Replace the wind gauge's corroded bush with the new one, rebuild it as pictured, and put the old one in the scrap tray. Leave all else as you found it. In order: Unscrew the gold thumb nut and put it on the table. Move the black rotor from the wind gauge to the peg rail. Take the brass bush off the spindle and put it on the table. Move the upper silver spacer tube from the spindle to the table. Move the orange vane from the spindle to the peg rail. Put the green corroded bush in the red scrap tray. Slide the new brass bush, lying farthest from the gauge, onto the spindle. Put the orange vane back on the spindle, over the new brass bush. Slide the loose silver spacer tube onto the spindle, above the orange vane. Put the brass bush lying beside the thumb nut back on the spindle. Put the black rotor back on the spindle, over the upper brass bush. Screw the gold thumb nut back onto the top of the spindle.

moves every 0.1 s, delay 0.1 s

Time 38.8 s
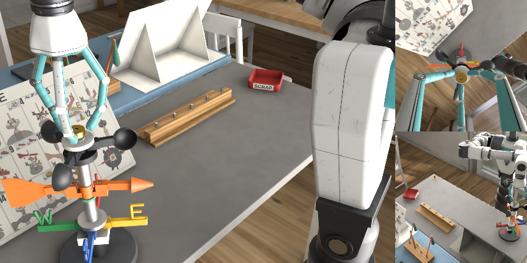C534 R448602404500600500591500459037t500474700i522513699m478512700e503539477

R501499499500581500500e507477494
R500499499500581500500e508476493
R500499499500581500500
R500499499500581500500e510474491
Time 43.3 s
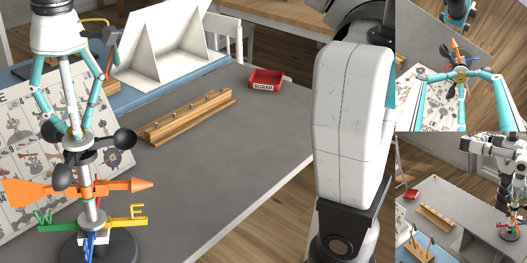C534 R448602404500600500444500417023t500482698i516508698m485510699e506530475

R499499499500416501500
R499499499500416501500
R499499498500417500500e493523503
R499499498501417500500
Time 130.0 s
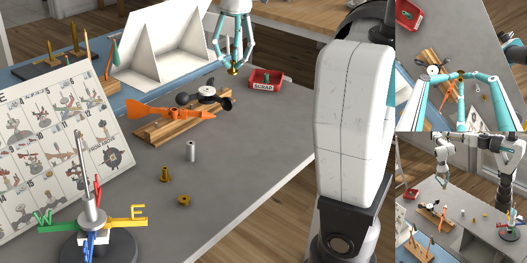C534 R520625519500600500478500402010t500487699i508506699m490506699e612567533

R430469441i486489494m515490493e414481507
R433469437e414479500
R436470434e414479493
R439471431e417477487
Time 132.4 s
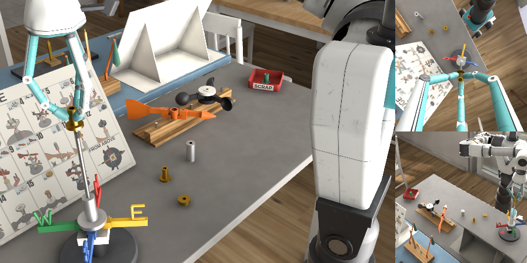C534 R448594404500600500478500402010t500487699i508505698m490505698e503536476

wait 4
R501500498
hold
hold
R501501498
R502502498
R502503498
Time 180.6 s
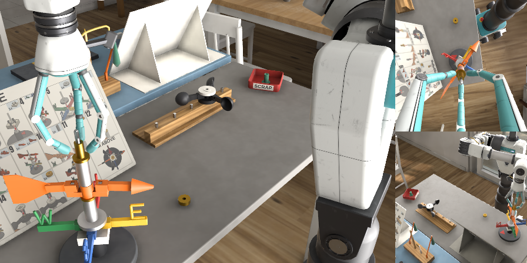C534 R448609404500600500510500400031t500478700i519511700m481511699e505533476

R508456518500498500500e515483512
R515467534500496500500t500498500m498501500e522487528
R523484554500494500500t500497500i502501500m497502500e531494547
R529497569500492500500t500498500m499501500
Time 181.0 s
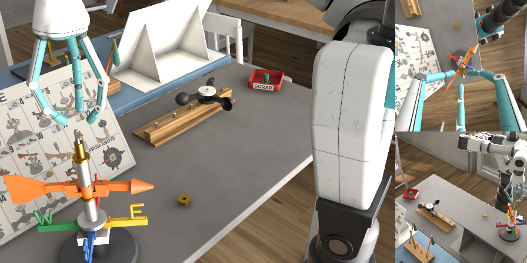C534 R450596408500600500512500401035t500476700i521512700m479512700e509528479

R533509578501490500500t500495500i504502500m496503500
R534516581501490500500t500498500i502501500m499501500
R534521581501489499500t500494500i505503500m495503500e549522563
R534524579500489499500t500499500i502501500m498501500
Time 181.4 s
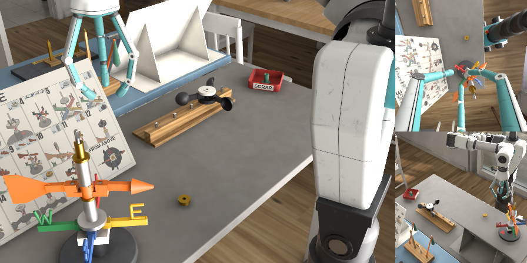C534 R458596431499600500521500402044t500471700i524514700m476514700e521530498

R534526578501488499500t500494500i506503500m494503500
R533528578501488499500t500499500i501501500m498501500
R533530578501488499500t500493500i506503500m494503500e559531546
R533531578501488500500t500498500i501501500m499501500e562530541
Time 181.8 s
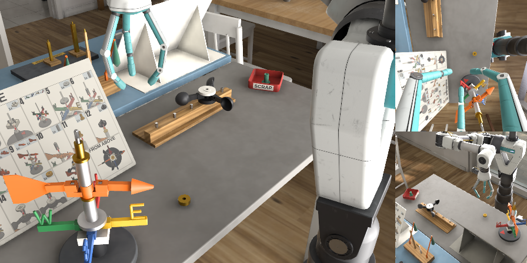C534 R468604455500600499533500405054t500466700i529517700m471517700e537538516

R533532578501488500500t500493500i506504500m494503500
R533533577501488500500t500499500i502501500m498501500
R532534576501488500500t500494500i506504500m494504500
R532534576501488500500t500495500i505503500m495503500e561532521
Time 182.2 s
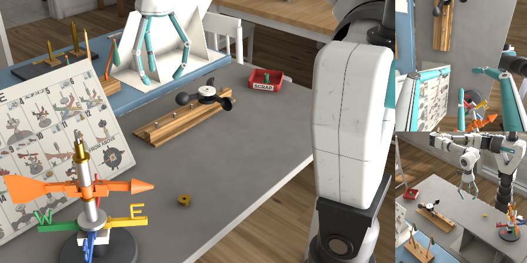C534 R478614480500600499544500410065t500461700i534519700m466519700e555548529

R533535576501487499500e559527516
R533536576501488499500
R532537576501488500500
R532538575501489500500
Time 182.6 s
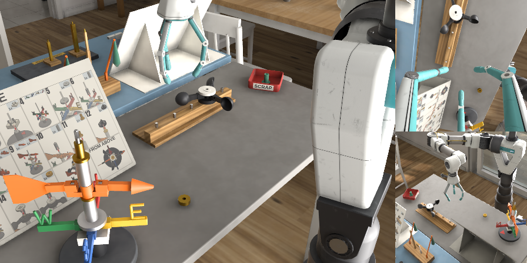C534 R487625504500600499556499417075t500456700i538522700m462522700e573557535

R532539575501489500500
R532540574501489500500e541520501
R531541573501490500500e536516499
R529541569501491500500
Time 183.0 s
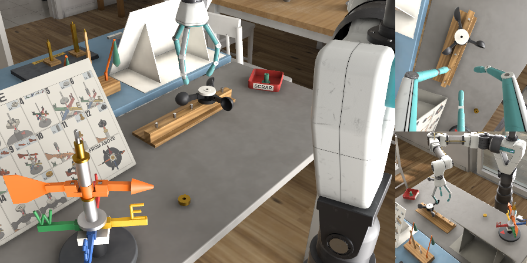C534 R495635524500600499564499423075t500456700i538522700m462522700e588564536

R526538558501492500500
R521534545501494500500
R513527529
R508520516501498500500
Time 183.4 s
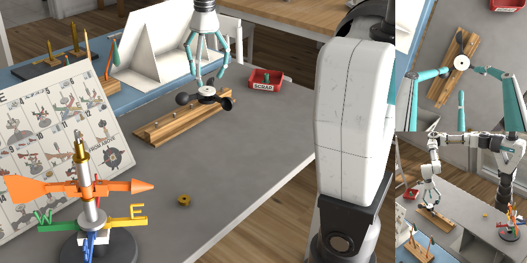C534 R504649547500600499572499430075t500456700i538522700m462522700e595568536

R503513507
R502509502501499500500
hold
R500502499
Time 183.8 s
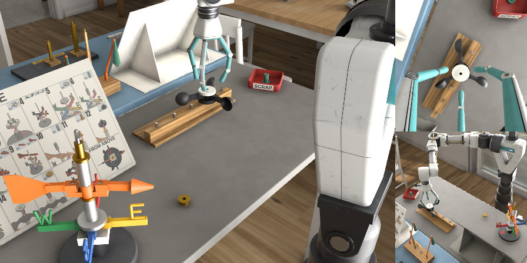C534 R506655551500600499573499432075t500456700i538522700m462522700e596570536

hold
hold
hold
hold
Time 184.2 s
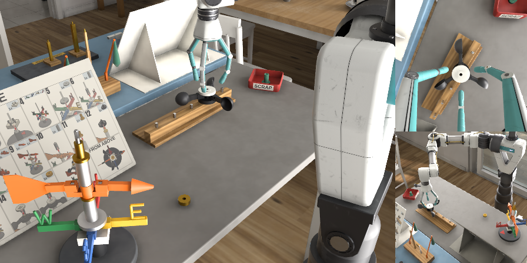C534 R506656551500600500573500432075t500456700i538522700m462522700e596570536

hold
R500498498
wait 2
R500509498500499500500
R500520498500497500500
R501530498
R501533498500497500500
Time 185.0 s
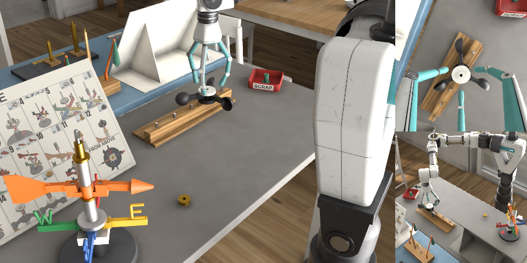C534 R506659551500600500574499433075t500456700i538522700m462522700e595571536

R500528498
R500521499
R500512499
hold
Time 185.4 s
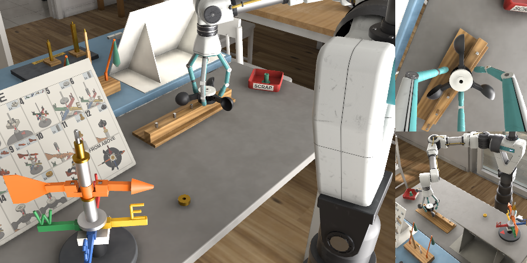C534 R505668551501600499576499435075t500456700i538522700m462522700e594574536

hold
Rt500503500i497498500m503498500
Rt500509500i493496500m508496500
Rt500512500i489494500m511494500
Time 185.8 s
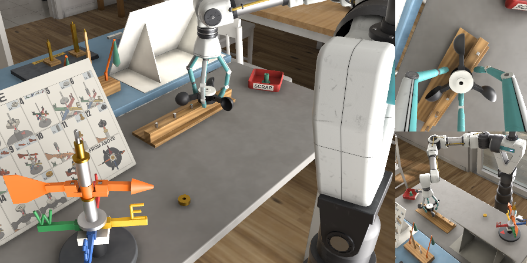C534 R505669551500600499576499435072t500458700i537521700m463521700e594575536

Rt500505499i494496499m506497499
Rt500502500i499499500m501499500
Rt500503499i497498499m502498499
Rt500510499i489493498m511494498
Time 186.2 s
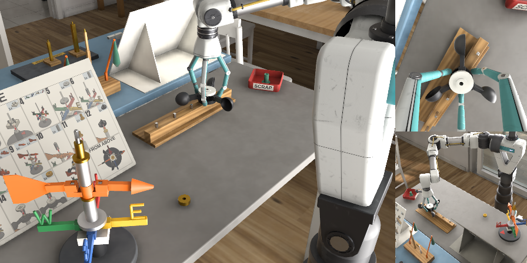C534 R505669551500600499576499435055t500466700i530517700m471517699e594575536

Rt500516496i481489495m519489495
Rt500517496i478487494m521488494
Rt500515496i480488494m519490494
Rt500511497i483489495m516491495
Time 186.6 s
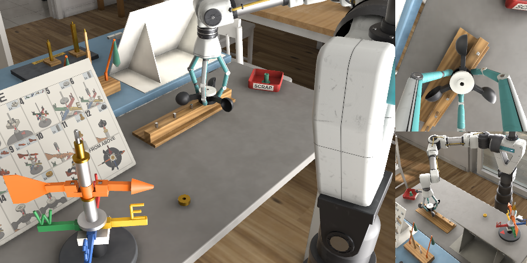C534 R505669551500600499576499435049t500470699i528517699m473515699e594575536

Rt500510498i485491496m514493496
Rt500509498i486491496m513493497
Rt500510498i484490496m514493497
Rt500511498i483489495m515492496
R500497499
R500488499i484490496e501494501
R500479499i485490496m515493496
R501474498
R501475498t500510498i486491496m514494496
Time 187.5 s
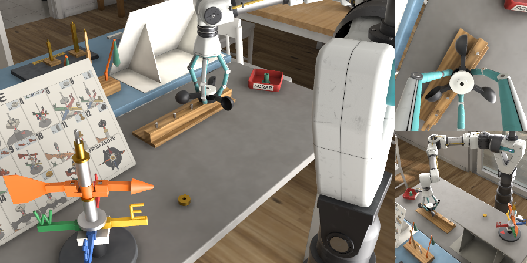C534 R505668551500600500576499435049t500469699i528517699m473515699e594574536

R501482498t500509498m514494497
Rm513494497
Rt500510498i484490496m514493497
Rt500511498i483490495m515492496
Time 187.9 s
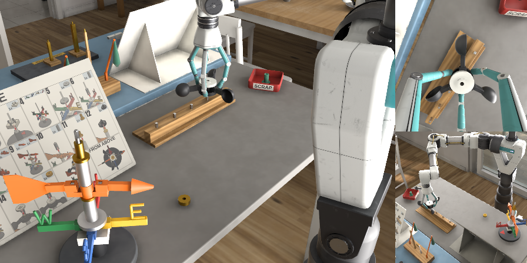C534 R506661551500600500576500435050t500469699i529516699m474516699e595572536

hold
Ri484491496m515493496
Rt500510498i485491496m514493496
R500496499
R500486497501499500500t500509498i486491496m513494496
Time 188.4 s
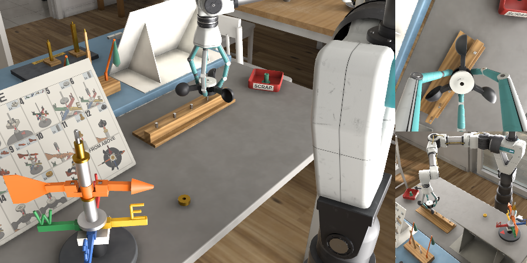C534 R506661551500600499576499435049t500470699i528517699m474515699e595572536

R498472495501497500500m513494497
R495454487500494500500i485491496m514494497
R491442478500492500500t500511497i483490495m515493496
R487436466500490500500t500511498i482490495m516493496e494481500
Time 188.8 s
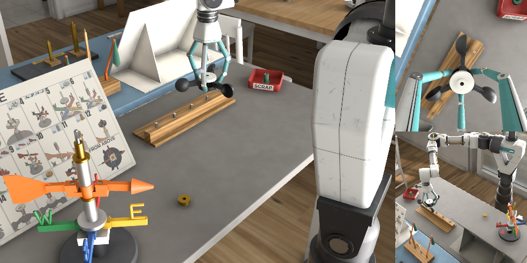C534 R505655550500600500577500436050t500469699i528516699m474515699e596570536

R484436458500488500500i483490495e490478500
R481439450500488500500t500511498i481489495m517492496
R479443445500487500500i483490496m516492496
R477448441500487500500
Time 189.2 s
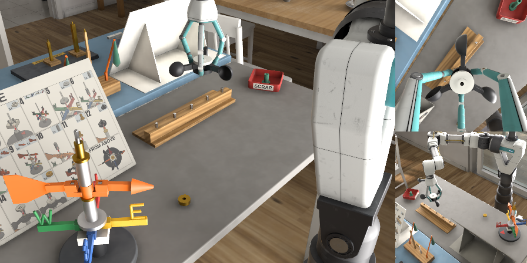C534 R501639541500600500583500444049t500470699i528517699m474516699e593564536

R476452439500486499500t500509498i485491496m514494496
R475455437499486499500m513494497e465479498
R475458434499486499500t500508498i486492496e461478496
R474461433499486500500t500509498i485491496
